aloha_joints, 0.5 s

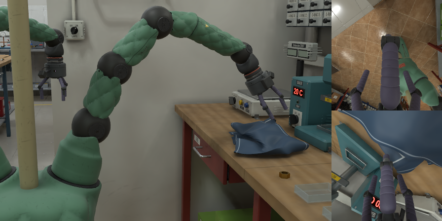R joints 72 3 10 80 -34 44 143, 127 -828 971, -16 -50 -85, 26 81 -53, 62. L joints -33 27 11 82 -18 73 40, 493 -49 974, 0 0 -100, 0 -100 0, 102. Torso joints 62. Camera -1183 -184 1269, 96 -18 -21, -18 -98 1
[-0.575, 0.471, 0.187, 1.427, -0.306, 1.266, 0.700, 1.00, 1.260, 0.057, 0.182, 1.396, -0.590, 0.772, 2.502, 0.61, 0.062]

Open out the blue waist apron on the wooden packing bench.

[-0.576, 0.472, 0.187, 1.426, -0.306, 1.266, 0.700, 1.00, 1.242, 0.066, 0.255, 1.439, -0.715, 0.715, 2.715, 0.57, 0.061]
